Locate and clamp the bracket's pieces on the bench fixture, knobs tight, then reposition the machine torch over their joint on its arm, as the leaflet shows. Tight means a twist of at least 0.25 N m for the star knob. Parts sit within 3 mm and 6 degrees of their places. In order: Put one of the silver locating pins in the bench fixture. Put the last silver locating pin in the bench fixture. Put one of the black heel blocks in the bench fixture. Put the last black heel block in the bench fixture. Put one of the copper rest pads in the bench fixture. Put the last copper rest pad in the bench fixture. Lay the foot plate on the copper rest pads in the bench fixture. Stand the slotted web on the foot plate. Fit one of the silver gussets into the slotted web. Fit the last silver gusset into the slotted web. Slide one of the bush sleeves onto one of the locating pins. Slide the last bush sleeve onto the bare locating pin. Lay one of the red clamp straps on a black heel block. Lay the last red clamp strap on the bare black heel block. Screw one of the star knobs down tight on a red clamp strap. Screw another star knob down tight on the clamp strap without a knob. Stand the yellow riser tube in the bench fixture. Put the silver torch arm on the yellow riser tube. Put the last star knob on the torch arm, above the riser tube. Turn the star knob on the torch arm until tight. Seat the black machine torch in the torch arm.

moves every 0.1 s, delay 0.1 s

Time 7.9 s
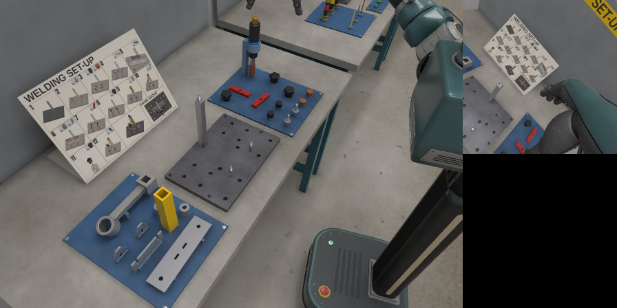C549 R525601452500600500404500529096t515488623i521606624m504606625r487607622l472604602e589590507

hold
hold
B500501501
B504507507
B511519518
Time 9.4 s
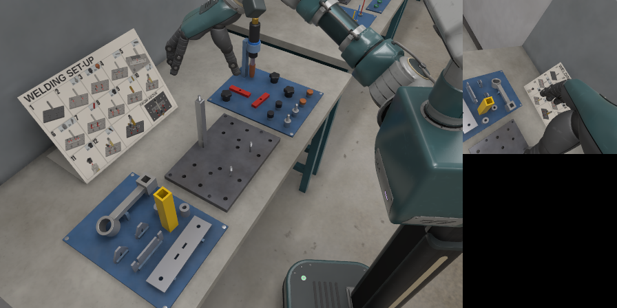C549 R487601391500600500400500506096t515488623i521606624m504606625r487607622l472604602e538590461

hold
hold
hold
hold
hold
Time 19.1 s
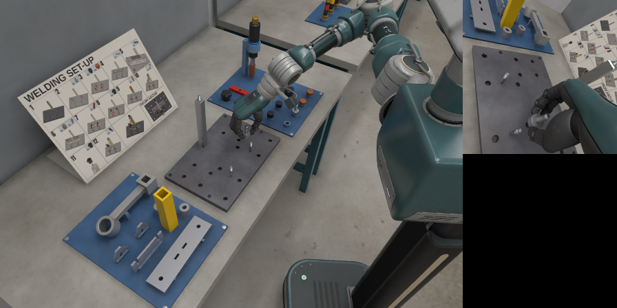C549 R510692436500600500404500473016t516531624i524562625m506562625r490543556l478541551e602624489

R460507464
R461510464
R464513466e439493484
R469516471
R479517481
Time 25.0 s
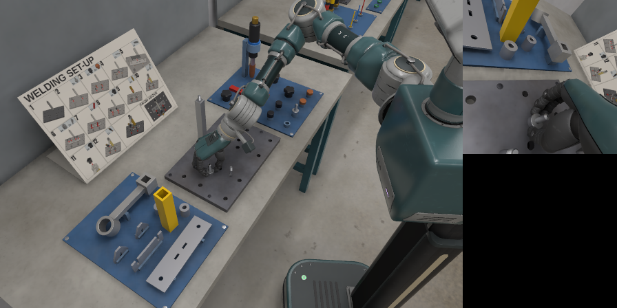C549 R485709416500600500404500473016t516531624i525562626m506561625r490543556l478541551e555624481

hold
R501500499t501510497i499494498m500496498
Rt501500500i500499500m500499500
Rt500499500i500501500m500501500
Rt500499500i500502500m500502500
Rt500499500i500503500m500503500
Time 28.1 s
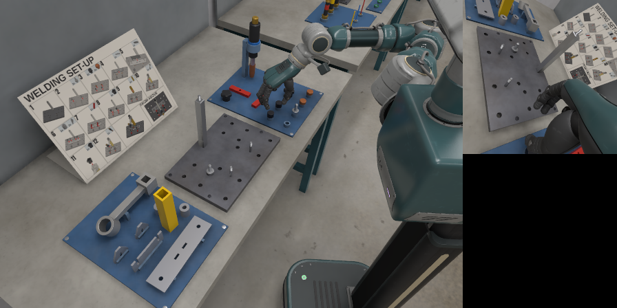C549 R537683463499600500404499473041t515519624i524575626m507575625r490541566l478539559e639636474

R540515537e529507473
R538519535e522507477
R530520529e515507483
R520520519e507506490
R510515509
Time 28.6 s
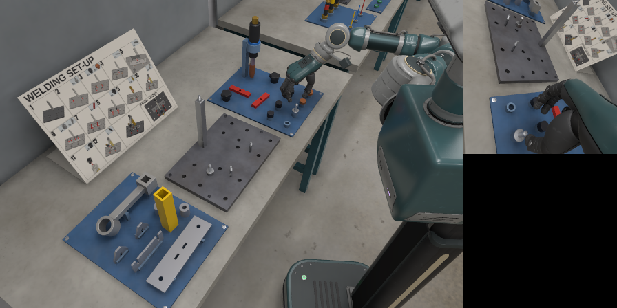C549 R556692480499600500404499473041t515519624i524575626m507575625r490541566l478539559e654640460

R504507502
hold
hold
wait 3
R498500500
hold
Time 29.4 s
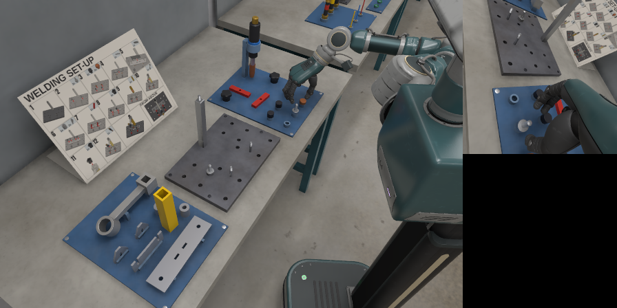C549 R558695482500600500404500473041t515519624i524575626m507575625r490541566l478539559e655641459

R498500499
hold
hold
R498509499t500502500i500498500m500498500e498495504
R498518499t500505500i500497500e496490507
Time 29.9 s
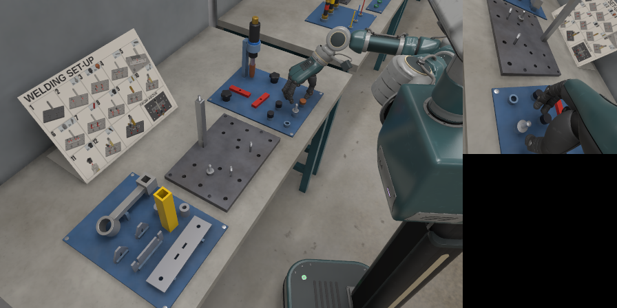C549 R557695482500600500404500473041t515519624i524575626m507575625r490541566l478539559e655641459

R498524499t500501500i500499500e495494507
R498526499e494494508
R499524499t500499500e493492509
R499520498e496495506
R499511497e497500503
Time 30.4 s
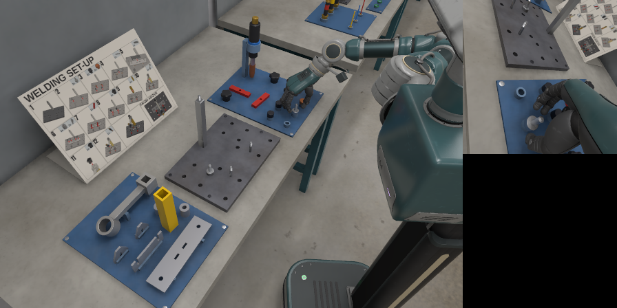C549 R557706482500600500404500473038t515521624i524573626m506573625r490541566l478539559e653636463

R499504498e498503501
Re499503500
hold
Rt500503500i500496500m500498500
Rt500505500i500494500m500495500
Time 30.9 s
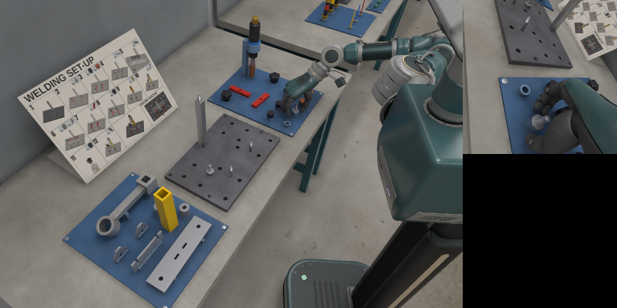C549 R557709482500600500404500473037t515521624i524573626m506573625r490541566l478539559e652636464

Rt500505500i500494500
Rt500505500i500494500m500495500
Rt500504500i500494500m500495500
Rt500504500i500494500m500495500
Rt500505500i500494500m500495500
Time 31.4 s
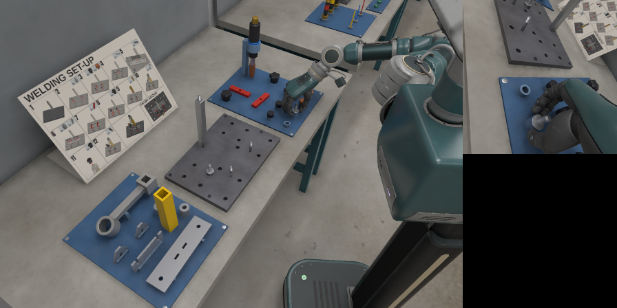C549 R557709482500600500404500473023t515527625i524564626m506566625r490541566l478539559e652636464

Rt499500500i500494500m500495500
Rt500503499i499497499m500499500
Rt501512497i498495498m500496498r500500498l500500499
Rt502521494i498493497m499494497r500500497l501500497
Rt502522493i498491496m499492496
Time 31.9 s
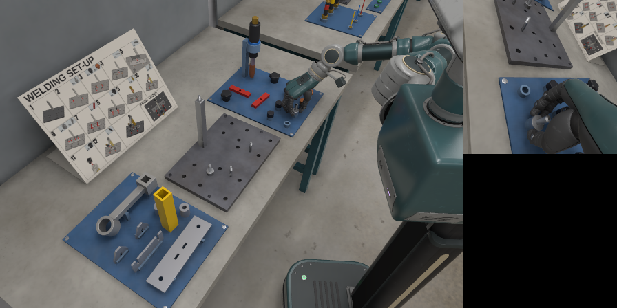C549 R557709482500600500404500473018t515528625i524560626m507562625r490541566l478539559e652636464

Rt502521493i498489496m499491496r500500497
R500498499i498488496m500490496r500500497l500500498
R499492499l500500498
R498485499r499500497l500500498
R498481499l500501498
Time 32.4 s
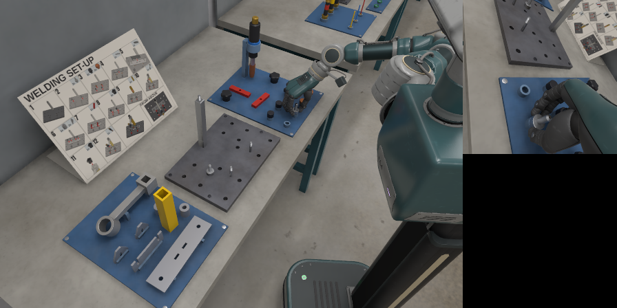C549 R557708482500600500404500473016t515530624i524560626m506562625r491541561l479540555e652636463

R498480499r500501497l500501498
R492483494
R483486488r500501498l500501498
R470489480e482498517
R460492473e473497524
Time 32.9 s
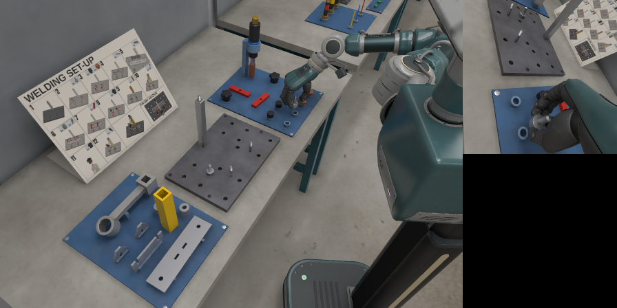C549 R553699480500600500404500473016t515530624i524560626m506562625r490541558l478541553e652632465

R455495470r500501499l500501499e465496528
R455498469e460497528
R456500470500500500500e456497527
R456501471e452497525
R456502470
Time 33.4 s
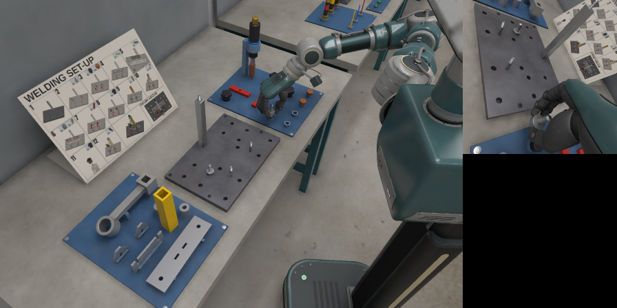C549 R531697465500600500404500473016t515530624i524560626m506562625r490542556l478542551e633630479

R456504470
R459508471
R464510474
R477512482
R489513491
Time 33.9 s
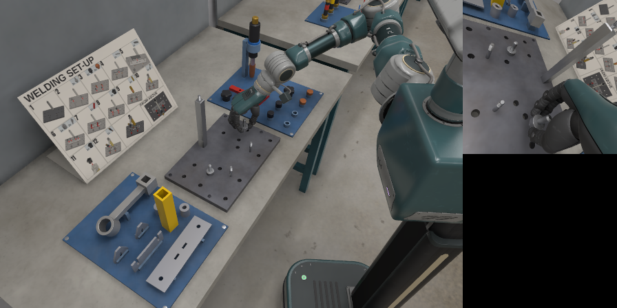C549 R509701451501600500404501473016t515530624i524560626m506562625r490542556l478542551e604625489

R498510497
R501507500
R501504500
R501502499
hold
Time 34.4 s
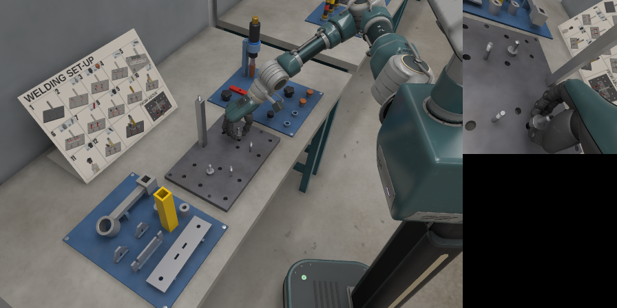C549 R506706450500600500404500473016t515530624i524560626m506562625r490542556l478542551e597624489

hold
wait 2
R502499499
R503499499
hold
hold
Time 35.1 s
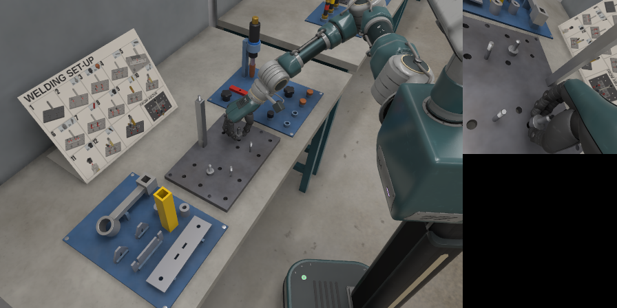C549 R507706450500600500404500473016t515530624i524560626m506562625r490542556l478542551e598624489

hold
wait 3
R500501498
R500503498
R501503499
R501503499
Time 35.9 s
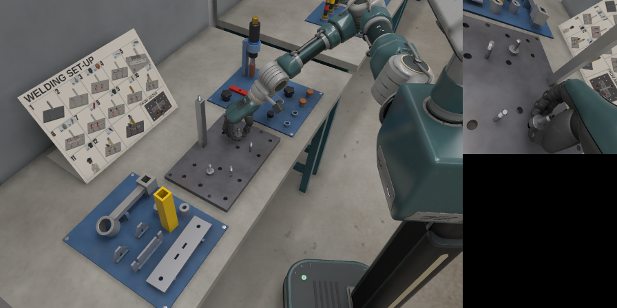C549 R507707449500600500404500473016t515530624i524560626m506562625r490542556l478542551e597624489

R501503499
R501503499
R501504500
R501505499
R501504499
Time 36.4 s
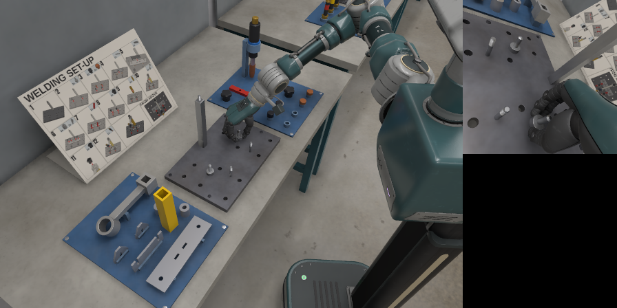C549 R507709450500600500404500473016t515530624i524560626m506562625r490542556l478542551e596624489

R501504498
R501503499
R500500499
Rt504521494i499490497r499501499
hold
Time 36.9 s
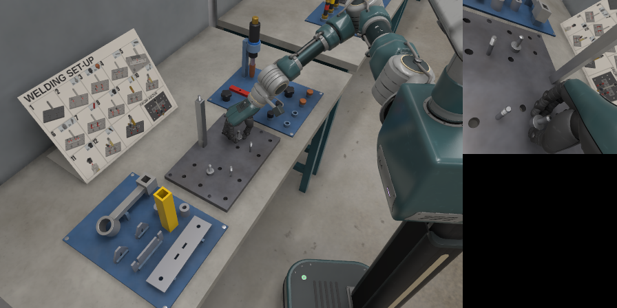C549 R507709449500600500404500473016t514530624i524559625m506562625r490542556l478542551e595624489

R501500499
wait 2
Rt503519494i498491497m499491496
Rt501509498i499496499m500496499
Rt500499500i500501500m501500500
Rt500499500m500501500
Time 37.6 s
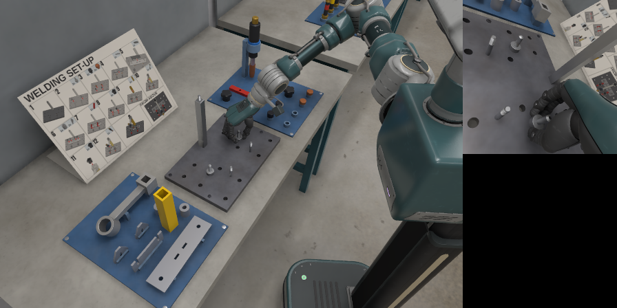C549 R507709450500600500404500473016t515530625i525559626m506562625r489543556l478542551e595624489

Rt500498500i500502500m500502500
Rt500498500i500502500m500502500
Rt500496500i500504500m500504500
Rt501491499i501513499m500509499r500498504l501498503
Rt501487499i500517499m500510500r500499504l501497504
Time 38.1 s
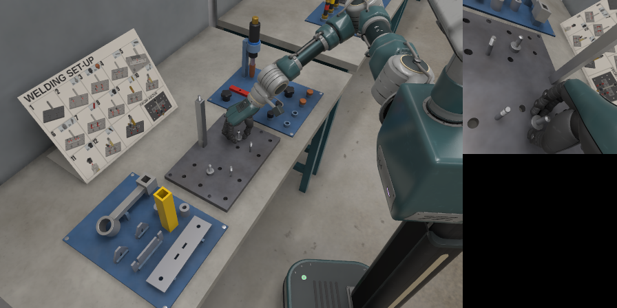C549 R507709449500600500404500473022t514527625i525562626m507565626r489543556l478542551e595624489

Rt501487499i499517499r500498507l500499504
Ri498507500r500500504l501498503
Rt500501500i499499500l501498503
Rt500504501i500495501r500500502l501499503
R501492499500499500500t499505501m500502501r500500502
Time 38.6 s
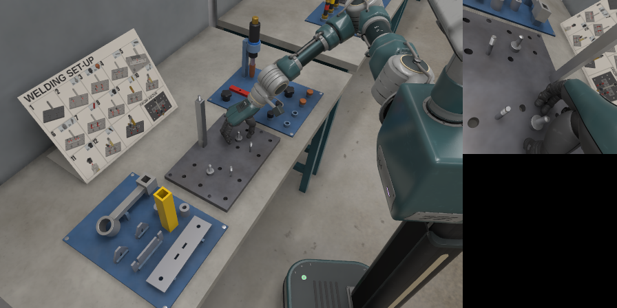C549 R507710449500600500404500473048t516514624i524579625m506574625r490541562l479539556e595624489

R502482499500498500500m500502500r500500502
R504469502500494500500r500500502l500500501
R509458507500488500500m500500499l500500501
R518460516500483500500m500499500r500499501
R527471525500481500500
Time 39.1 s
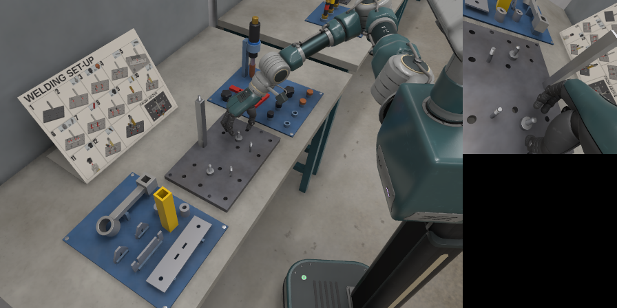C549 R508698451500600500407500465042t515518625i524575626m506576625r490541565l478539559e604625489

R536488533500481499500
R542502536500480499500
R542514537500480500500
R537523536500480500500
R528525529500483499500
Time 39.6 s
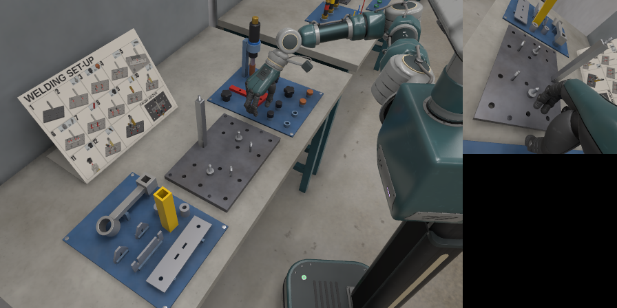C549 R526693468500600500424500435042t515518625i524575626m506575625r490540566l478539559e622629484

R518522519500488499500
R509514509500493500500
R504506503
hold
R501499499501500499500
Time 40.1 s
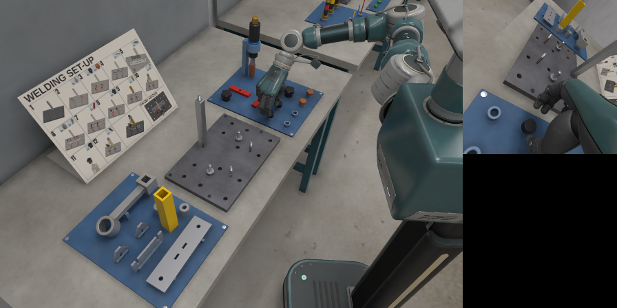C549 R535702477499600499438499422042t515518625i524575626m506575625r490540566l478539559e624630483

R500499499
hold
hold
hold
R500507499t500501500i500498500
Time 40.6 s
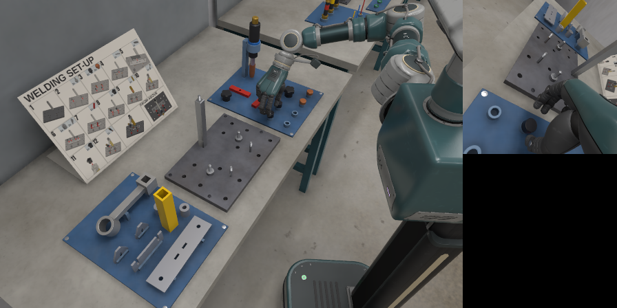C549 R535702477500600500438500422042t515518625i524575626m506575625r490540566l478539559e623629483

R499514499t501506499i499496499m500497499r500500499
R499516500t500502500i500498500m500498500r500500501e493504502
R501513500t500505499i500497499m500498499r501500500
R501507499t500499500i500501500m500500501r500500501
hold
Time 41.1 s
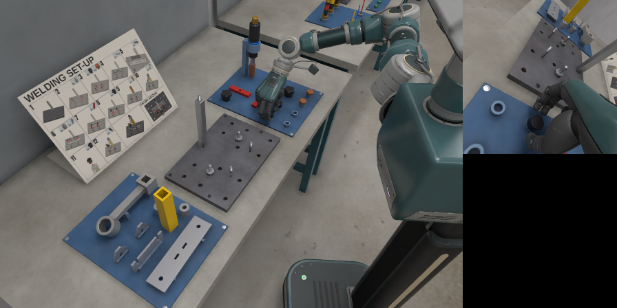C549 R535708477500600500438500422035t515523624i524572625m506573625r490540566l478539559e621630484

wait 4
R500499499
hold
hold
Rt500504500i500496500m500494499
hold
Rt500504500i500496500m500494499
Rt500503500i500496500m500495500
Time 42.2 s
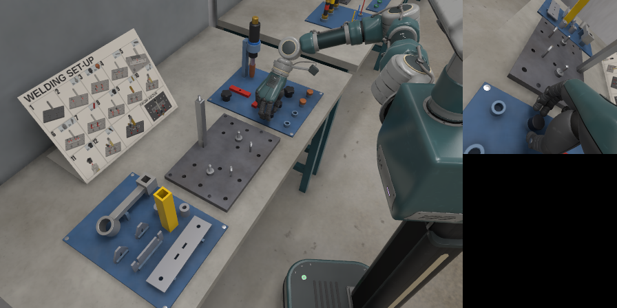C549 R535709477500600500438500422031t515524624i524570625m506569625r490540566l478539559e621630484

Rt500503500i500496500
R500500499t500503500i500496500m500496500
Rt500503500i500496500m500495500
Rt500504500i500496500
R500499499t500499500i500496500m500501500
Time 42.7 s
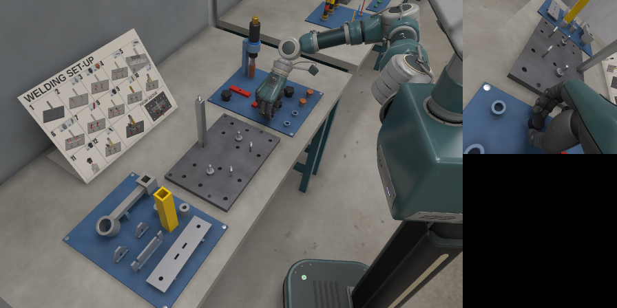C549 R535709477500600500438500422021t515527624i524565625m506563625r490540566l478539559e621630484

Ri500496500m500501500
Ri500495500
Rt500508499i499498499m500496499r500500499
Rt501513497i499496498m499493498r500500497l501501498
Rt501511497i499498498m500495498
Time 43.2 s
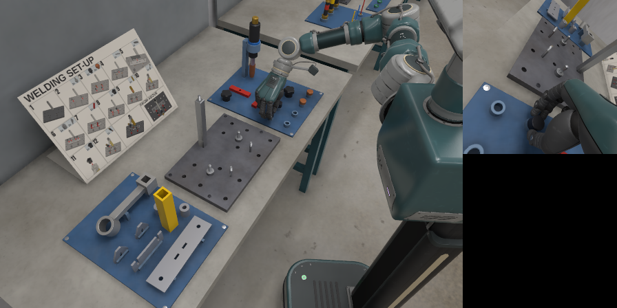C549 R534709477500600500438500422020t515527624i524560626m507562625r490540566l478539559e621630484

Rt501511497i499495498m500495498r500500497l501501497
Rt501513497i499493498m500493497r500500497
Rr500500497l500500498
Rt500513497r500500497l500500498
Ri499494498r500500497l500500498
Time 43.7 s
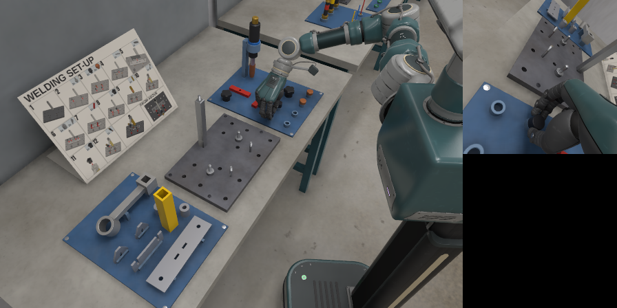C549 R535709477500600500438500422017t516529624i524561625m506561625r490540562l479540556e621630484

hold
Rr500501497l500501498
hold
R501495499
R501488499r500501499l500501498
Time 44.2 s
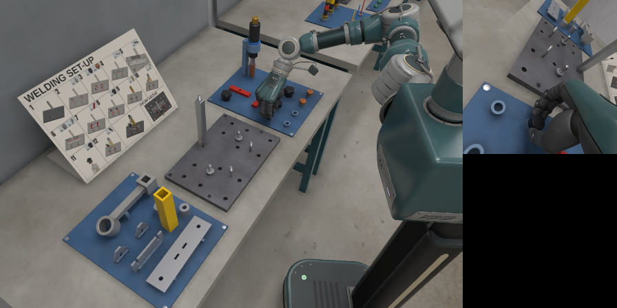C549 R535708477500600500438500422017t515529624i524560625m506561625r490541557l478541552e621630484

R501481499
R500477499500499500500
R498475494500497500500t501515496m499492497r500501499
R494473484500494500500t501517495i499493498
R488475469500492500500t501519494i499492497m499490496r499501499
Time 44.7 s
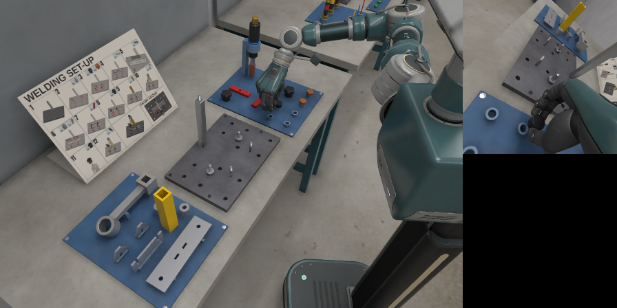C549 R534698476500600500440500420016t515529624i524560625m506561625r490542556l478542551e623630483

R482480456500490500500
R479486449500489500500t501519494i498491497m500489495e471495509
R479490447500488500500e467496509
R480493447499488500500
R482495448499488500500
